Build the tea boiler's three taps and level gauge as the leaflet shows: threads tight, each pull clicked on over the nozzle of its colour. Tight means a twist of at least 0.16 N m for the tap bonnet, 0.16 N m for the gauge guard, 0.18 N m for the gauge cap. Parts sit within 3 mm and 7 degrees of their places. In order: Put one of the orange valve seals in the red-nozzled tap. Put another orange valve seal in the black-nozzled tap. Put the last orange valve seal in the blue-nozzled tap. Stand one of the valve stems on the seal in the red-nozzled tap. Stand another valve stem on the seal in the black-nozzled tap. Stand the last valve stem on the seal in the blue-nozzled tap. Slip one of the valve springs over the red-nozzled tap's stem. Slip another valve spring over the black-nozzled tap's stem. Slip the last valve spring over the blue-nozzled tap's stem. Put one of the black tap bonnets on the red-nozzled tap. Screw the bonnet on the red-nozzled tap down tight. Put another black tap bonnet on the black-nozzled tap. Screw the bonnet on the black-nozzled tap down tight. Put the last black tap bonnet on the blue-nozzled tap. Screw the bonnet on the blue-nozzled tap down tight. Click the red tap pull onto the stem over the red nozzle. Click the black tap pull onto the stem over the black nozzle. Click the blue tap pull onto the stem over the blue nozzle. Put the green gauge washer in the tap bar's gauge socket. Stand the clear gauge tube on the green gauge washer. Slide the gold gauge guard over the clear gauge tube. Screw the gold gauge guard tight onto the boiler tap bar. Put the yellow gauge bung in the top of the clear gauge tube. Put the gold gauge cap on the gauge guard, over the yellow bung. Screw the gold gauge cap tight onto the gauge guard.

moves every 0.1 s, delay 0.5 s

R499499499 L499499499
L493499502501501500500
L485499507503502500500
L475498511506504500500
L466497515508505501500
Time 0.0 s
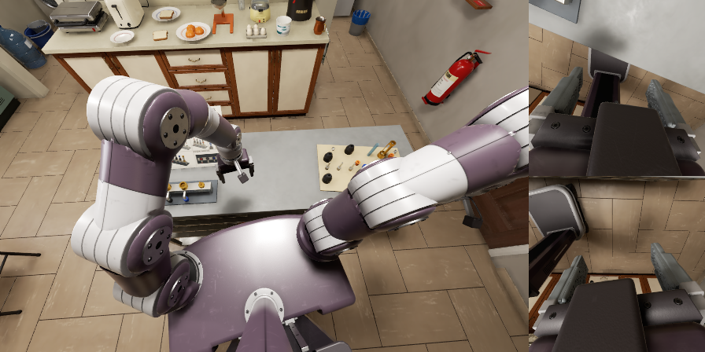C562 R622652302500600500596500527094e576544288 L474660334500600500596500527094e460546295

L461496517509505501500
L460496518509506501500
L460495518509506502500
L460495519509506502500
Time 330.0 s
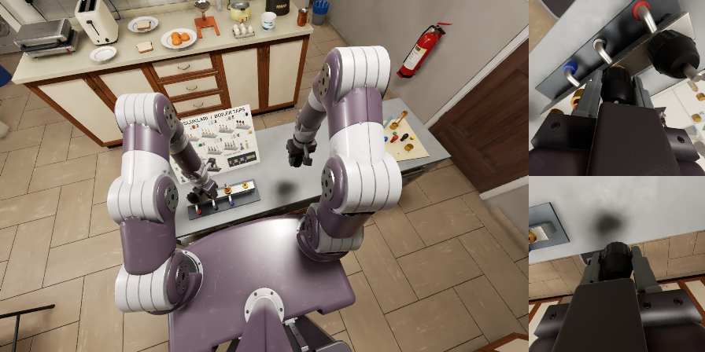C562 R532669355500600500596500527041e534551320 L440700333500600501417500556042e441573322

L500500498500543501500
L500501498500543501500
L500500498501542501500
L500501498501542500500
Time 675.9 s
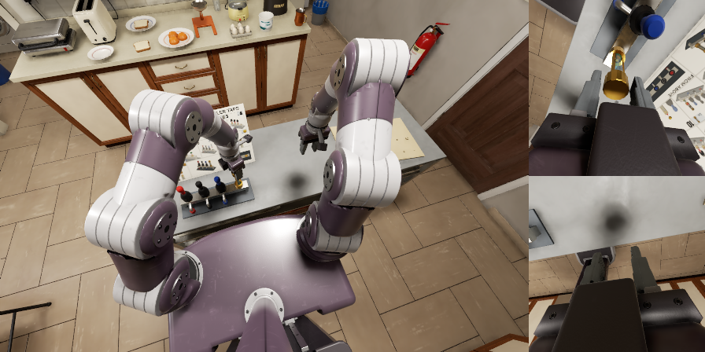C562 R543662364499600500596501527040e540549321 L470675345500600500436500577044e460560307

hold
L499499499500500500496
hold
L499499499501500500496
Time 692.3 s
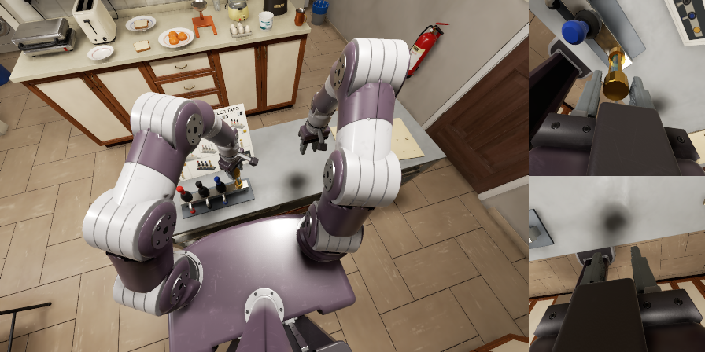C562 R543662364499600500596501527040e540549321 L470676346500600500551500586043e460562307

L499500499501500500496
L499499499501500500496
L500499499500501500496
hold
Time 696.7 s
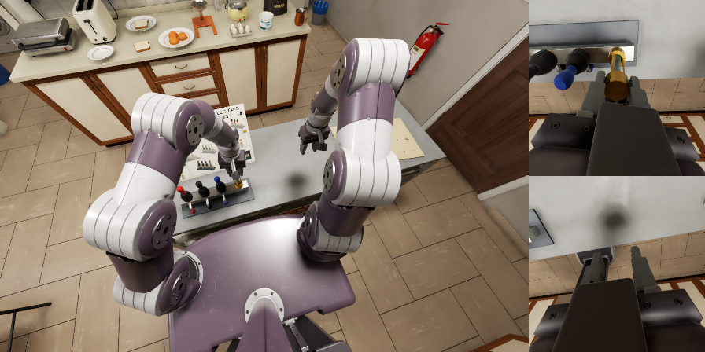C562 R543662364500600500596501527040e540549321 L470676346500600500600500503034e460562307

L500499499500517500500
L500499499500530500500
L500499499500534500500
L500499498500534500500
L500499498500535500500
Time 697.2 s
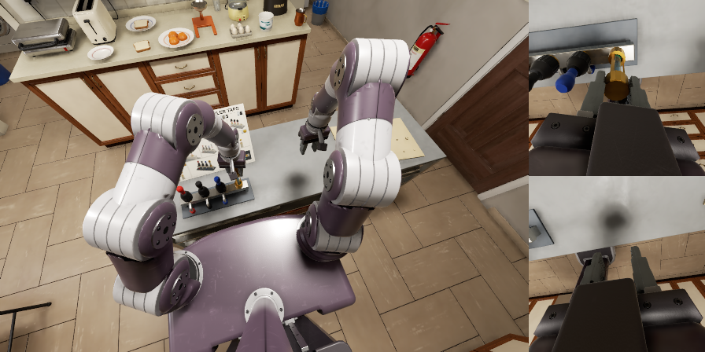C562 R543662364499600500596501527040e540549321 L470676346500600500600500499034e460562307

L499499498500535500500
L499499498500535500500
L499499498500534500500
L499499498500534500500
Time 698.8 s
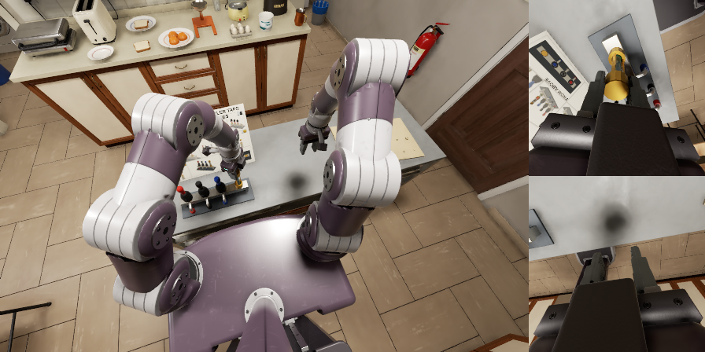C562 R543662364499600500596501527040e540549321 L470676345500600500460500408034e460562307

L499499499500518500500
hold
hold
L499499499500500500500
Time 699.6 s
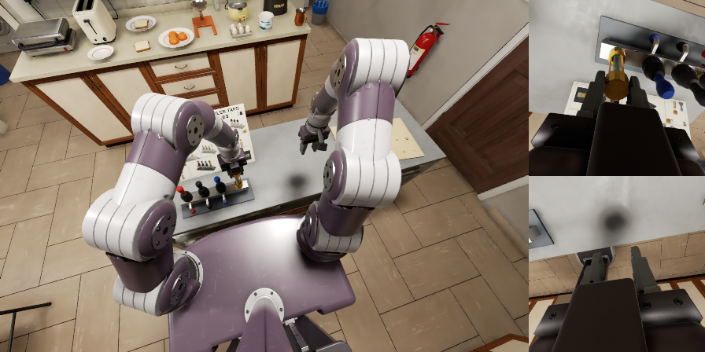C562 R543662364499600500596501527040e540549321 L470676345500600500406500466034e460562306

L499499499500500500518
hold
hold
hold
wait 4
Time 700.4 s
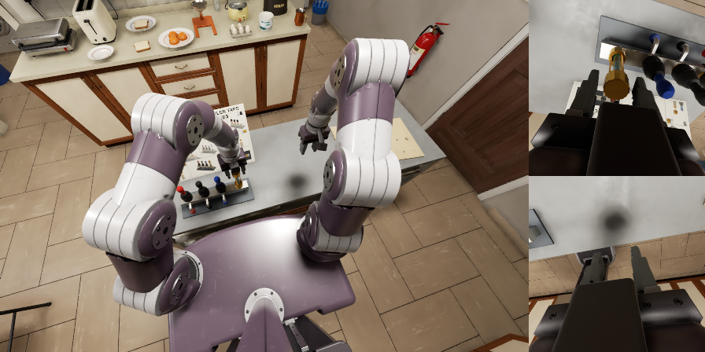C562 R543662364499600500596501527040e540549321 L470676345500600500406500466052e460562307

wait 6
L500499499500496500500
L500499499500485500500
L499500498500474500500
L499500498500470500500
L499499499500470500500
L500499499500470500500
L500499499500469500500
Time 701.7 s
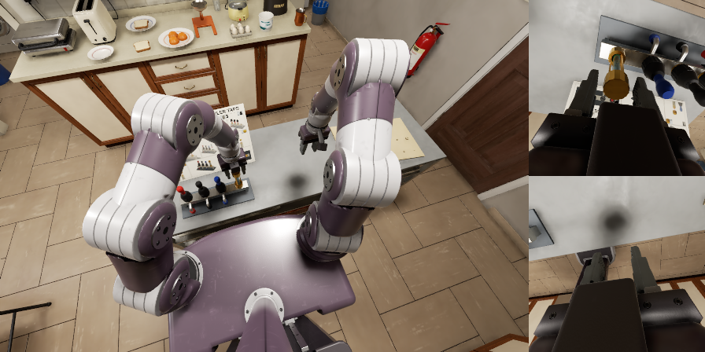C562 R543662364499600500596501527040e540549321 L470676345500600500407500464052e460562307

L499499499500469500500
L499499499500470500500
L499499498500474500500
L499499498500486500500
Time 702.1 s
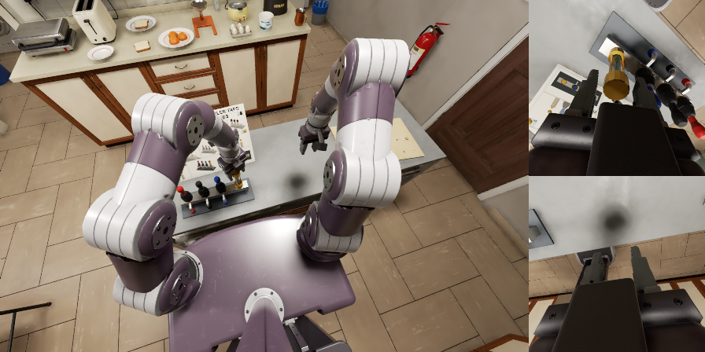C562 R543662364499600500596501527040e540549321 L470676345500600500430500429052e460562307

L499499499501496500500
hold
L500499498500500500500
hold
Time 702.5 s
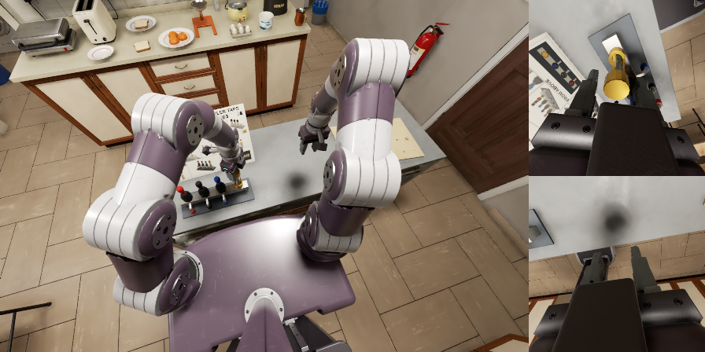C562 R543662364499600500596501527040e540549321 L470676345500600500470500405052e460562307

hold
hold
L499500499500500500496
hold
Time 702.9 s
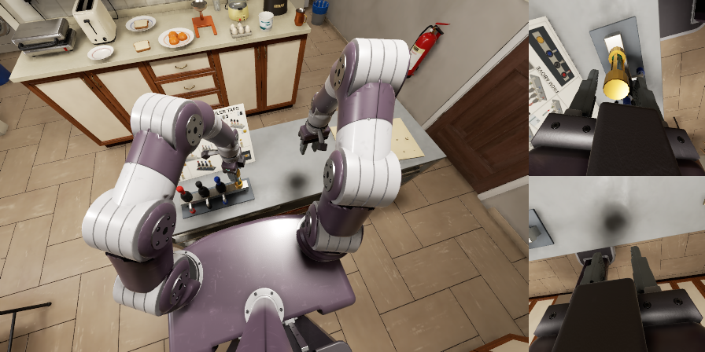C562 R543662364499600500596501527040e540549321 L470676345500600500482500402052e460562306

L499499499500500500496
hold
L500499499500500500496
hold
L499499499500500500496
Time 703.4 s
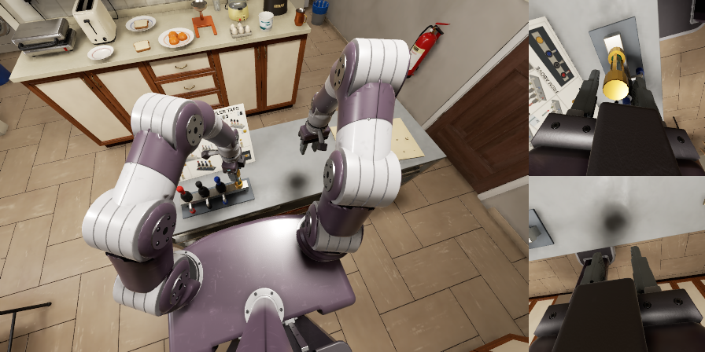C562 R543662364499600500596501527040e540549321 L470676345500600500482500402048e460562307

hold
L499499498501500500496
hold
L500500498500500500496
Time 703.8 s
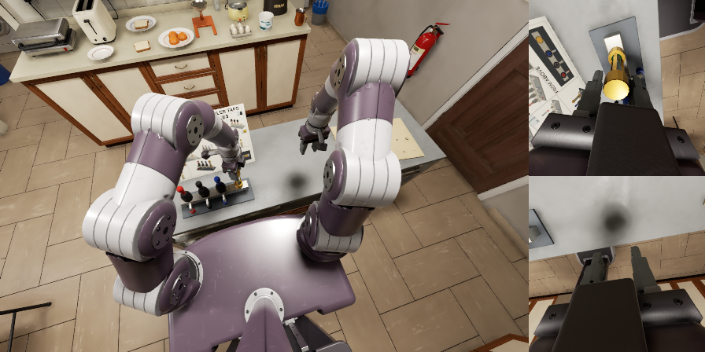C562 R543662364499600500596501527040e540549321 L470676345500600500483500402040e460562307

hold
L500499499500500500496
hold
L500499499500500500505
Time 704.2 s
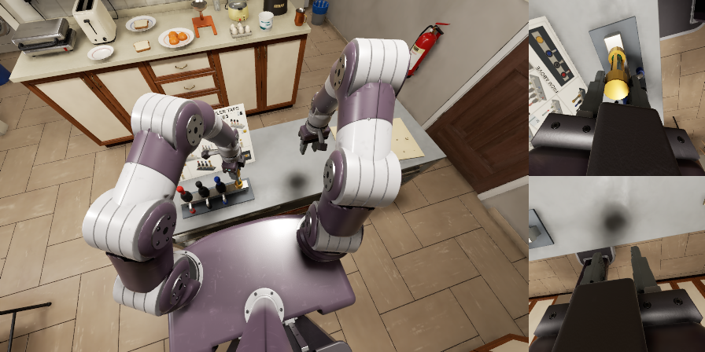C562 R543662364499600500596501527040e540549321 L470676345500600500483500402035e460562306

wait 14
L499499499500502500500
L500499499500506500500
L500499499500510500500
L499499499500510500500
L499499499500508499500
L499499499500505499500
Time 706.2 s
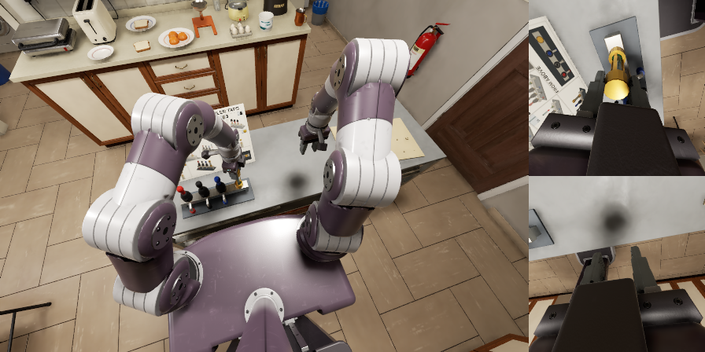C562 R543662364500600500596501527040e540549321 L470676345500600500482500402035e460562306

L499499499500504500500
L499500499500504500500
L500500499500505500500
L500499498500504500500
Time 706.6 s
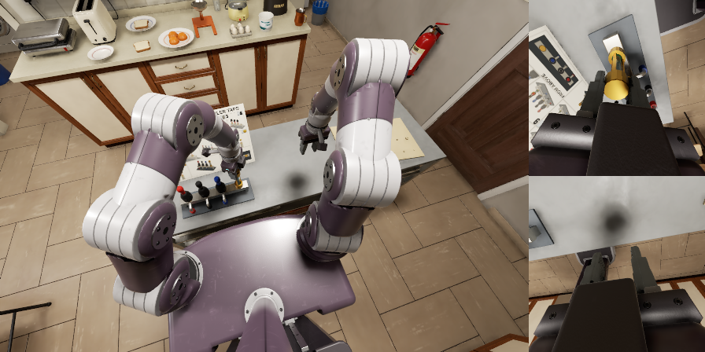C562 R543662364499600500596501527040e540549321 L470676345500600500471500404035e460562307

L499499499500499500500
hold
hold
hold
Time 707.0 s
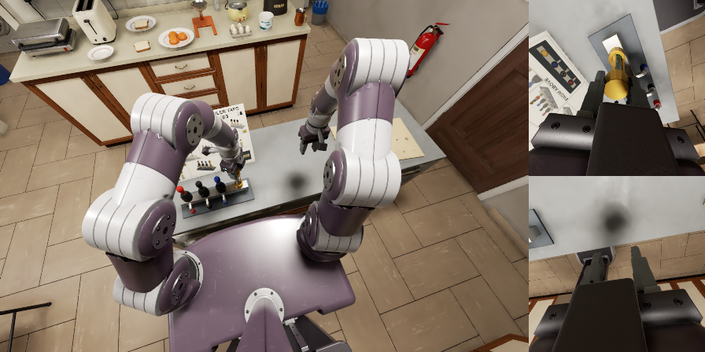C562 R543662364499600500596501527040e540549321 L470676346501600500466500406034e460562307

hold
L499499499500500500518
hold
hold
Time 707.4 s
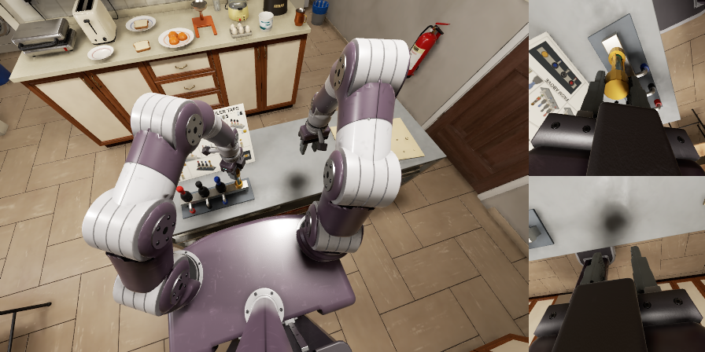C562 R543662364499600500596501527040e539549321 L470676345500600500465500406034e460562307

hold
hold
hold
hold
hold
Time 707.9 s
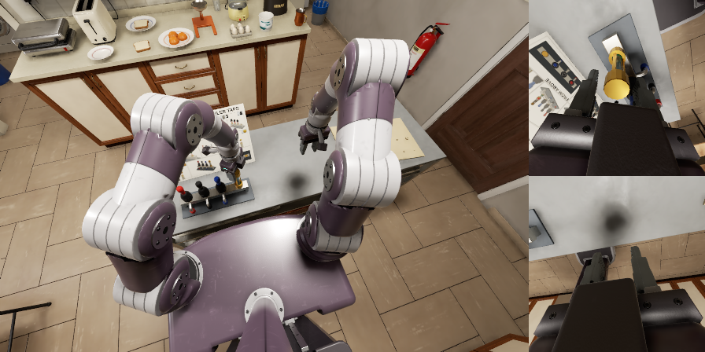C562 R543662364499600500596501527040e540549321 L470676346500600500465500406052e460562307

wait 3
L499490499500496500500
L499480499500491500505
L499471498501487500500
L498467497501484500500
L493472495500482500500
L487482493499482500500
L482491491499482500500
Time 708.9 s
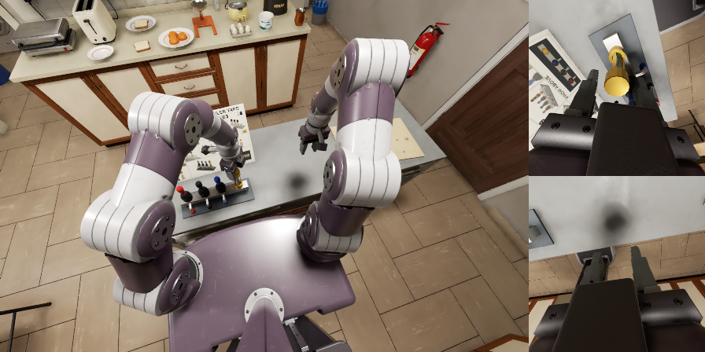C562 R543662364499600500596501527040e540549321 L470673345500600500469500405052e460561306

L480496489500482500500
L479498488500483500500
L478498488500483500504
L478498488500483501500
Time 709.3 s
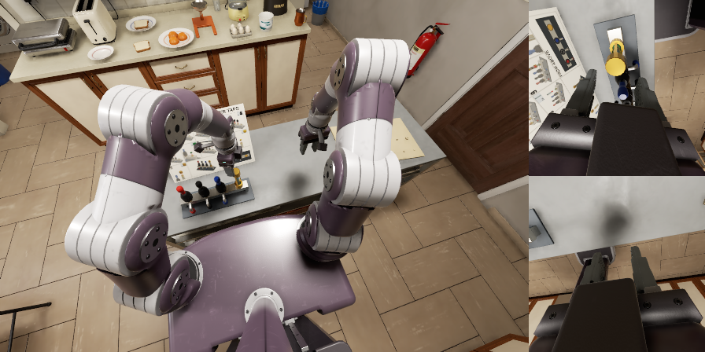C562 R543662364499600500596501527040e540549321 L468661344500600501493501400057e457553300

L479498488499483501500
L479498488499482500500
L478499488500482500500
L478498488500483500500
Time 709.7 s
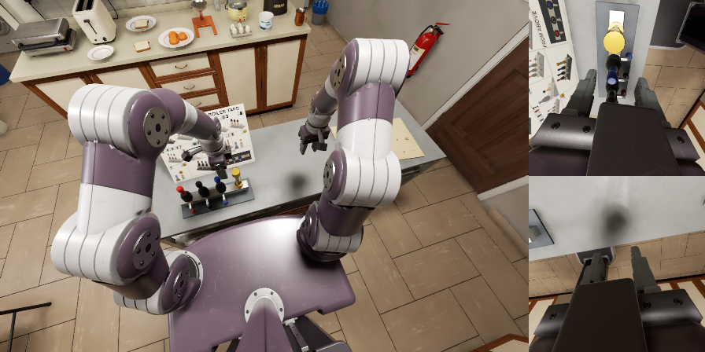C562 R543662364499600500596501527040e540549321 L460660340501600501520501402058e453549296

L479498488500483500504
L479498488500483501500
L479498487499483501500
L479498488499482500500
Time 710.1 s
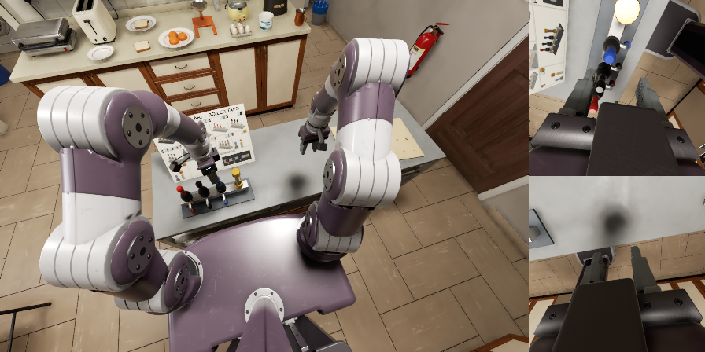C562 R543662364499600500596501527040e540549321 L450659335501600500546500411061e448547293

L478498488500482500500
L478498488500483501500
L479498488500483501500
L479498488500483501500
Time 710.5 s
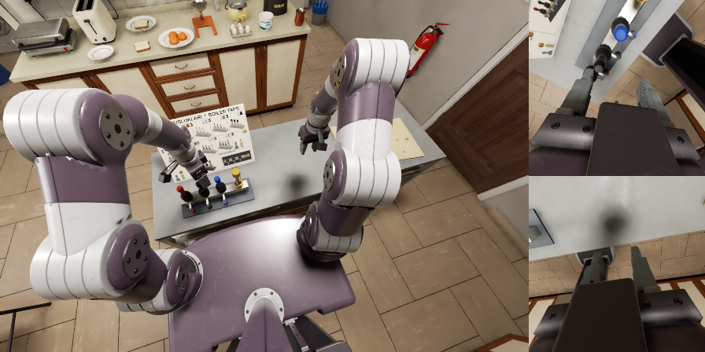C562 R543662364499600500596501527040e540549321 L441659331500600501568500426065e444545290

L479498488500483500505
L479498489500482500500
L478498489499482501500
L479498488499483501500
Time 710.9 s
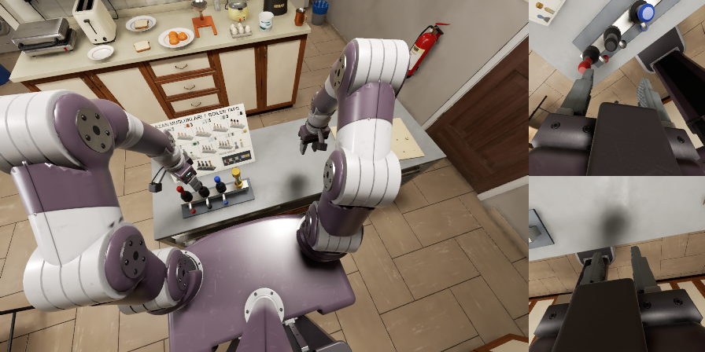C562 R543662364499600500596501527040e540549321 L432658326501600501585500447065e439544286

L479498488500483500500
L479498488500483500500
L480498488500483501500
L484498491500487501500
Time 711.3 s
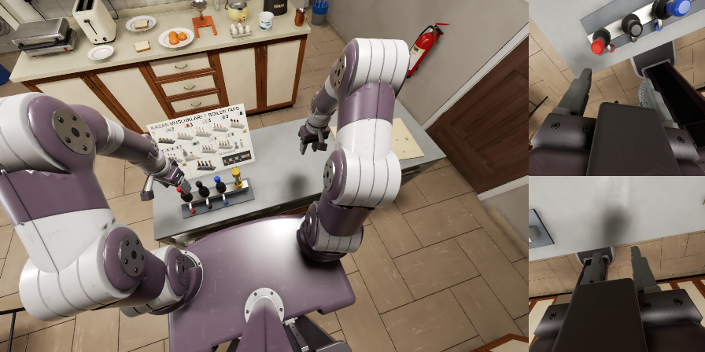C562 R543662364499600500596501527040e540549321 L422658321501600501596500472070e435543284

L488498493500491501500
hold
hold
L500499499499500500500
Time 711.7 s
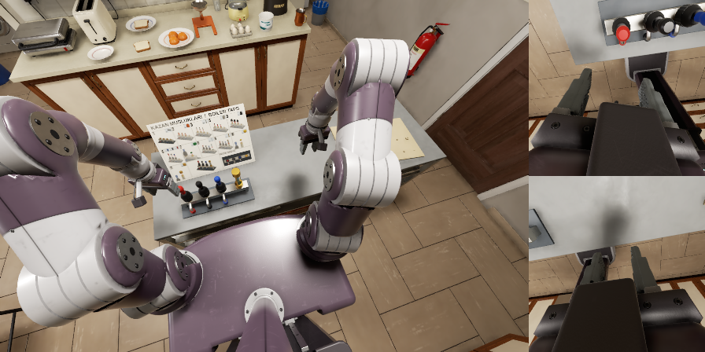C562 R543662364499600500596501527040e540549321 L413657316501600501600499498070e431542281

hold
hold
hold
hold
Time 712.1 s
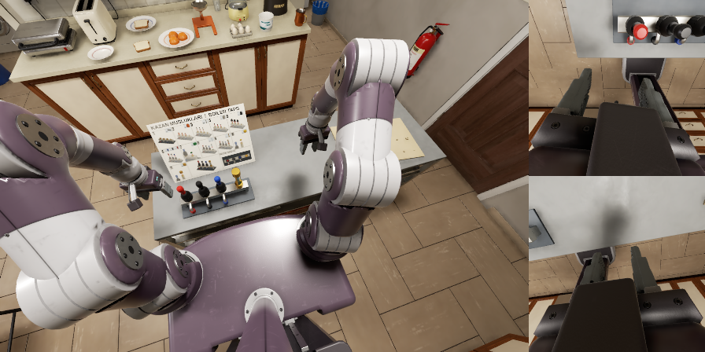C562 R543662364500600500596501527040e540549321 L409657314500600501600500510070e429542279

hold
hold
hold
hold
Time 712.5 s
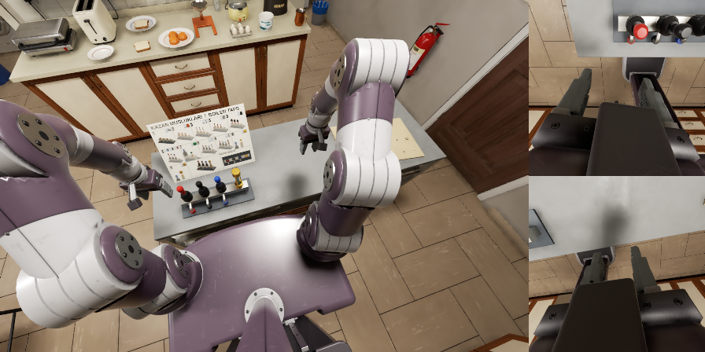C562 R543662364500600500596501527040e540549321 L409657314500600500599500510070e429542279

hold
hold
hold
hold
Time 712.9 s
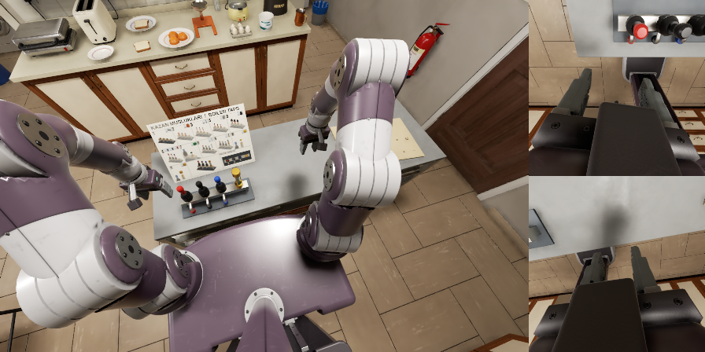C562 R543662364500600500596501527040e540549321 L409657314500600500600500510070e429542280

hold
hold
hold
hold
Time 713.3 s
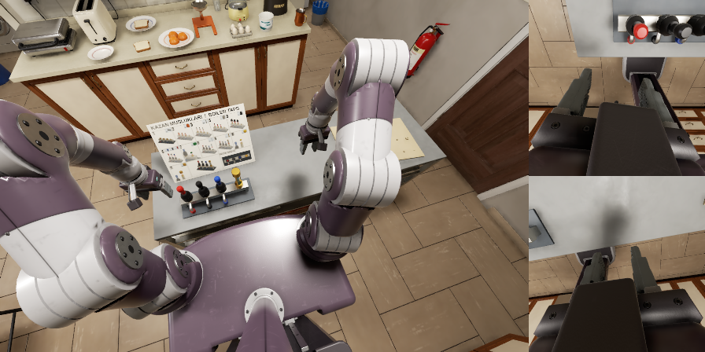C562 R543662364500600500596501527040e540549321 L409657314500600500600500510070e429542280

done
